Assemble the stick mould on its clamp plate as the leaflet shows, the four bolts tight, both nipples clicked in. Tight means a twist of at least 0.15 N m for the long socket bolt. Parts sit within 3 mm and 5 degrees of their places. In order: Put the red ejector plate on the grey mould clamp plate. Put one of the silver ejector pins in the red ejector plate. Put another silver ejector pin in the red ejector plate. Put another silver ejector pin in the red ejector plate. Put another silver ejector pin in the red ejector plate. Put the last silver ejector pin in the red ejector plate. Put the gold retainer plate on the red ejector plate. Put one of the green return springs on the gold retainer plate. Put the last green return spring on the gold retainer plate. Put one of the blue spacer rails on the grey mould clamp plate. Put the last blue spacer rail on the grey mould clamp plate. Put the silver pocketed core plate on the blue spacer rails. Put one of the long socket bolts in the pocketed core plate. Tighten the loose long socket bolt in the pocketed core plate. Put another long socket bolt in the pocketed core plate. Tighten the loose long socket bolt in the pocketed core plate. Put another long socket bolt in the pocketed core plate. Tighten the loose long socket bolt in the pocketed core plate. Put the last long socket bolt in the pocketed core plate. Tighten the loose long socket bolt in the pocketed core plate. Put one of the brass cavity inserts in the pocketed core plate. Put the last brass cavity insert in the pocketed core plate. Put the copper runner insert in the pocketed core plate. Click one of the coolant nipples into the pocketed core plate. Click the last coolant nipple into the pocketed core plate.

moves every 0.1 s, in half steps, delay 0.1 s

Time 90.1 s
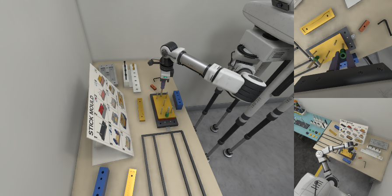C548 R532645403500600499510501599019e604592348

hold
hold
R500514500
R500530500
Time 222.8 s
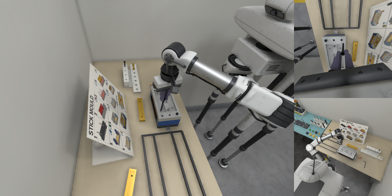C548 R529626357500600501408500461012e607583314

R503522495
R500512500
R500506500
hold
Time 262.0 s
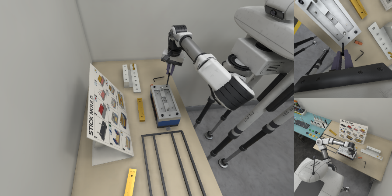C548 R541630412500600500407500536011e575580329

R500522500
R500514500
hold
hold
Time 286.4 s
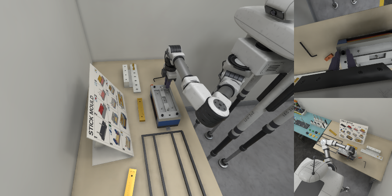C548 R541653413499600501539501408021e567601326

R500498500500376500500e518444503
R500498500501376498500
R500498500500374500500
R501500498500374500500e510474503
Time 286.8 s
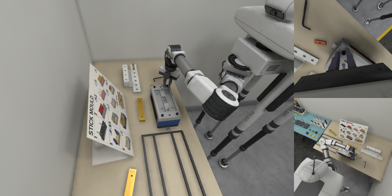C548 R541652413499600500595501469021e570590327

R500500500500376500500e504490501
R499500502502376501500e501504496
R500500500502376501500e502500499
R500500500502376501500e501506498
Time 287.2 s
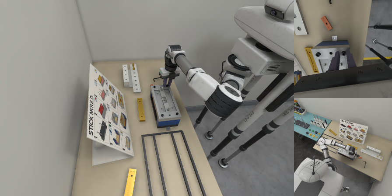C548 R540652413499600500585501552021e571589327

R500500500500376500500e498502501
R500500500500374500500e498504499
R500500500500374500500e500498500
R501500498502376501500e500506500
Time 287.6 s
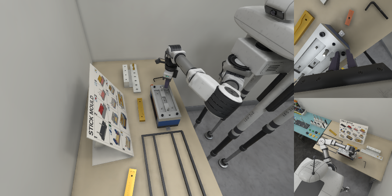C548 R541652412499600500516501599021e571589327

R500500500500376500500e498502499
R500500500501376498500e501492502
R500500500501374498500e502494501
R500500500500382500479
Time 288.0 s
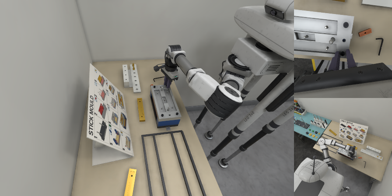C548 R541652412500600500435500576021e571589327

R500500500500418500500e505484503
R500500500500458500500
R497500503502484501500
hold
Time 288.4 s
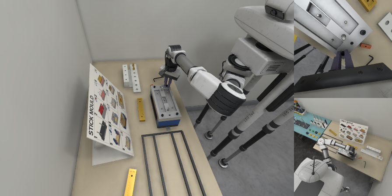C548 R542652412501600500411501545012e572586328

hold
hold
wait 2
R497502503501550502500
R497502503501600502500
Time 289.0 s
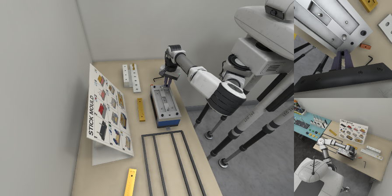C548 R542652412501600500411501546011e572587328

R497502503501628502500
R497502503500630500500e479556494
R499502504500630500500
R499502504500630500500
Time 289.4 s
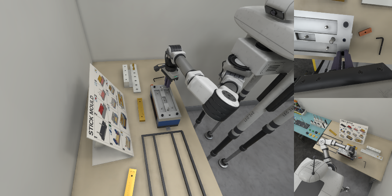C548 R541652412500600499475501597011e568597327

R499502502502630501500
R499502502502630501500
R500502500500630500500e485552500
R500502500500630500500e492530500
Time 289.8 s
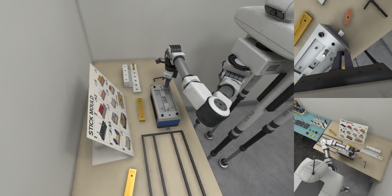C548 R541652413500600500559501581011e565606326

R498502499500630500500e501506496
R498502499500628500500
R498502499500628500500e501504498
R498502499500628500500e501504496
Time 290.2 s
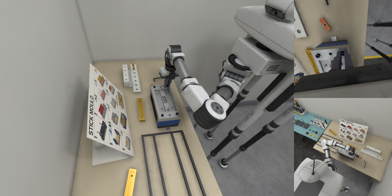C548 R541652413499600500600501506011e565608326

R496502499499628502500e501504498
R496502499499628502500e502496499
R496502499499628502500
R496502499499628502500e502494501
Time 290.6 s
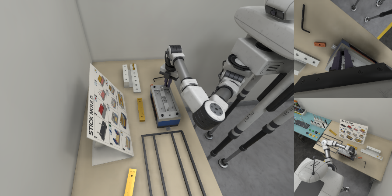C548 R542652413500600501568501427011e565608326

R494502498499628502500e502494501
R494502500499628502500
R496502501499630502500e500498500
R496502501499626502500e500498500
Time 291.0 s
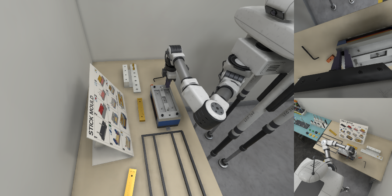C548 R542652413500600501488501401011e565608326

R496502501501608502500
R498502501500586500500
R498502499500564500500
R498502499500550500509
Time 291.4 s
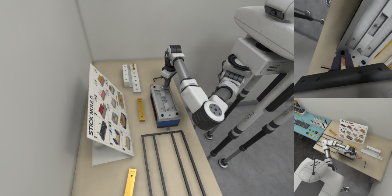C548 R542652413500600501428501431012e564610327

R498504499499534502500
R498504499499522502500
hold
R498504499500504500500
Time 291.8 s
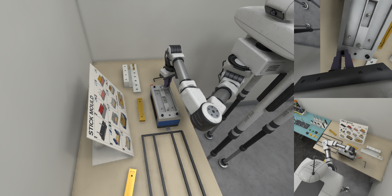C548 R542653413500600501415500448021e564612327

R500500500
hold
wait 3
R500486500500498500500
R496472499500492500500
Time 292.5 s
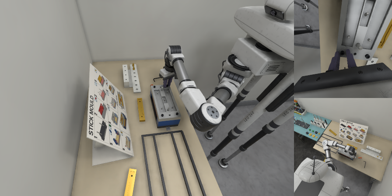C548 R541653413500600501415500448021e564612327

R488458493500468500500
R477452484501444498535e516450496
R464456474501426498500e534418490
R451466468500418500500e536422491
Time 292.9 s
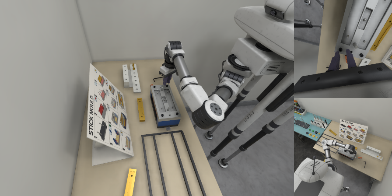C548 R538644411500600501431501428021e567602326

R442480462500414500500e528446495
R439490459500414500500
R435496456500414500500
R435498458500416500500
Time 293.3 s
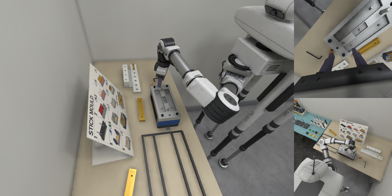C548 R527641404500600501483501401056e571593325

R437502458500416500500e499496502
R438504461499416502500e497498503
R440512461500414500500
R439516463499414502500
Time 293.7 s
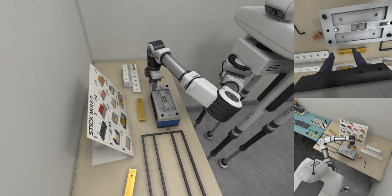C548 R514641396500600501541501409056e571592326

R443528464500414500500
R451538466500416500500
R465552474500416500500
R481562485499416502500
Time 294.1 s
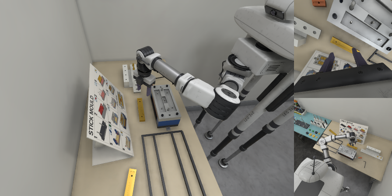C548 R503647389500600501585500447056e570592327

R493566494499418502500
R500564500500424500500
R500558500500440500500
R500550500500458500500
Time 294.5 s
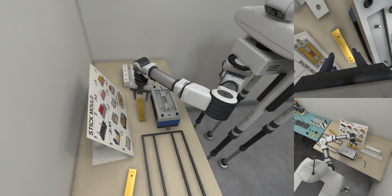C548 R501660387500600500600500499056e569594327

R500536500500478500500
R499524502
R499512502
R500506500
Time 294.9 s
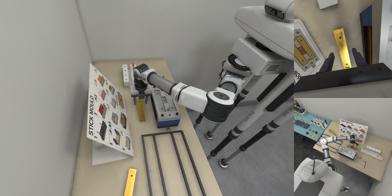C548 R501667387500600500599500513056e568596327

hold
hold
hold
R501514498
R501528498
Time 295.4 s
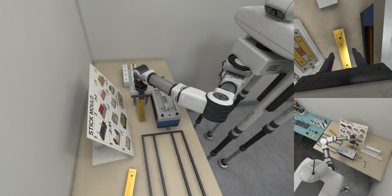C548 R501667387500600500599500513056e568597327

R501536498
R500532500502500501460
R500520500502500501460
R500510500500500500460
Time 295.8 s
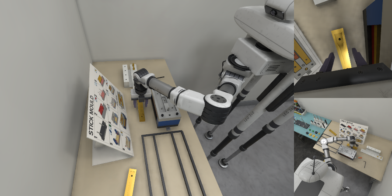C548 R501674387500600501599500513056e567600326

hold
R500502500500500500460
hold
hold
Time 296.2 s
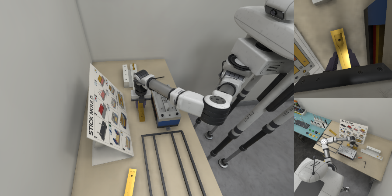C548 R501675387500600500599500513032e567600326

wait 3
R500478500
R500456500
R498432499
R499422498
R499444498
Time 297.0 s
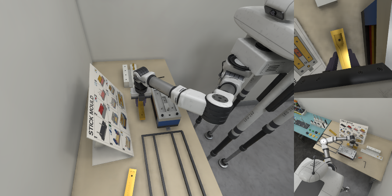C548 R501666387499600501599500513032e569595327

hold
R502496501
hold
hold
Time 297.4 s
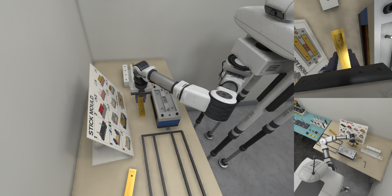C548 R501662387500600501599500513032e569594327

R502482501
R506464502
R527436501498498501500
R551420501e537474485
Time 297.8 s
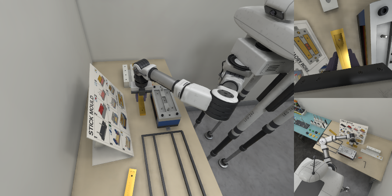C548 R503656387499600501599501514032e571591327

R579422500498498499500e551488470
R591438499
R589458499500498500500
R578476502500498500500
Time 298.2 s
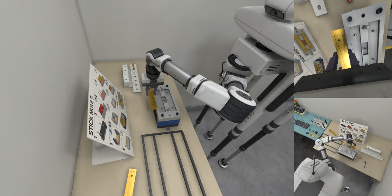C548 R519643387499600500599501515032e582587321

R555502502
R534522503
R516526502
R508518502
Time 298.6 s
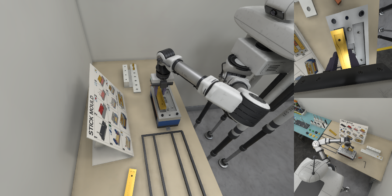C548 R527646387499600500599501516032e587588318

R502508501
hold
R498498499
hold
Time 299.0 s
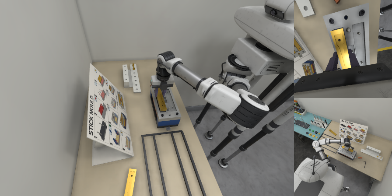C548 R527648387499600500599501515032e587589318

hold
hold
R502506501
R499516502
R499522502
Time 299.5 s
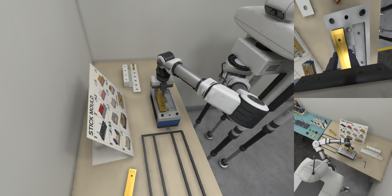C548 R527650387499600500599501515032e587590318

R498518499
R501510498
hold
R498498499
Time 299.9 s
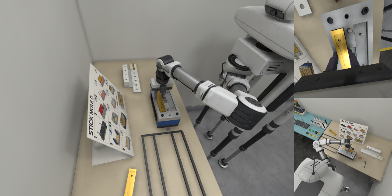C548 R527653387500600500599500516032e586591318

R498498499
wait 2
R498500499499498502515
R498498499499498502509
hold
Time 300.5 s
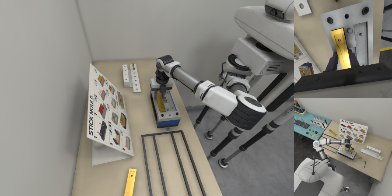C548 R527653387499600500599501516034e586591318

hold
hold
hold
hold
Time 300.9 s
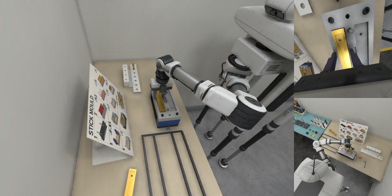C548 R527653387499600500599501516041e586591318

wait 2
R501488498
R499476496
R495468480500502500500
R487470457500504500515
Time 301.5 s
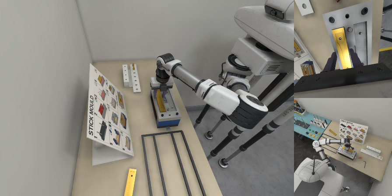C548 R527649386499600500599501516041e587589318

R475480423500508500500
R466494394500508500500
R463506376500508500500
R462512370500510500500
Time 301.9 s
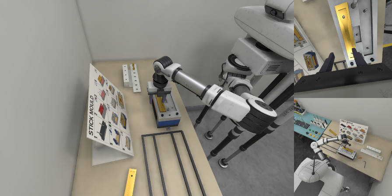C548 R521647367499600500599501511056e595593314

R461514367500510500500
R459512367498510499500
R459514367498510499500
R461514367498510499500
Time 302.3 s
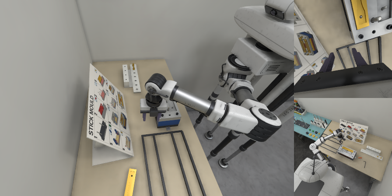C548 R512649341499600501600501504056e598598311

R461516366498510501500
R459516367498510501500
R456516368499510502500
R454516370500510500500
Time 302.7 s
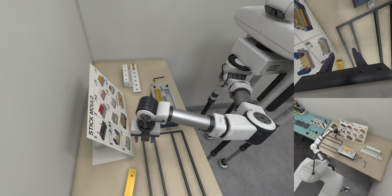C548 R505652314499600501600501497056e595602311

R454518370498510501500
R455522374498508501500
R462530386498508501500
R470538403498508501500
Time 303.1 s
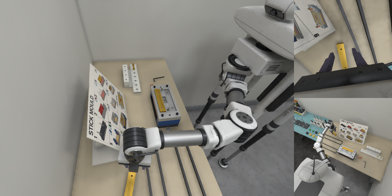C548 R496657289499600502600501491056e583607315

R480546435498506501500
R489550464498504501500
R493540488
R495526495
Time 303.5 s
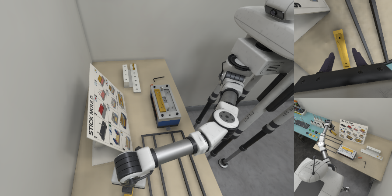C548 R494666280499600501599501487056e576612318

R496512501
R498506501
hold
hold
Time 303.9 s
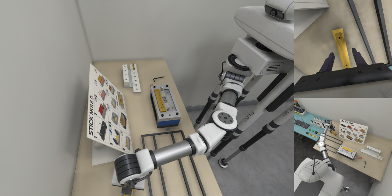C548 R494668280499600500599501488056e576613318

R498516501
R498530501501500498500
R498536501
R498530501498500499460
R498520499498500499460
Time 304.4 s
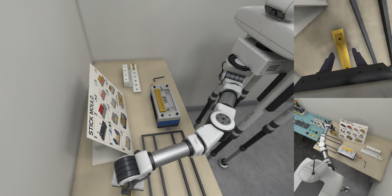C548 R493673280500600501599500487056e575615319

R498510499500500500460
hold
hold
R502500501500500500460
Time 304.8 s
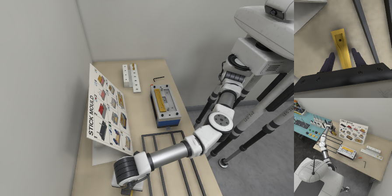C548 R493675280500600500599500487039e575616319

R500500500500500500468
hold
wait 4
R500478500
R500454500
